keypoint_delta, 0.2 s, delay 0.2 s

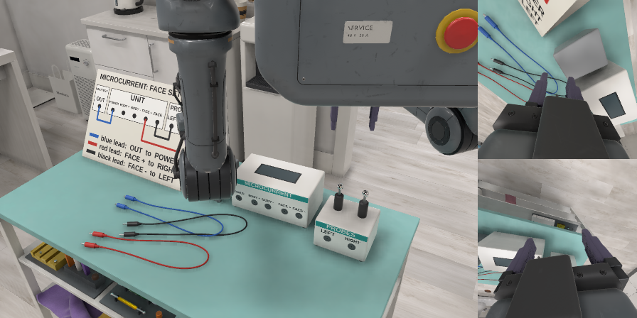R 295 575 1037, 0 100 0, 100 0 -10, 94. L -130 612 965, -1 100 2, 96 1 28, 39. Base. Camera 1549, -2 55 84, 100 4 0

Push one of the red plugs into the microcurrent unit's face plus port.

R500500500 L430518461479500511514500494 B500500500
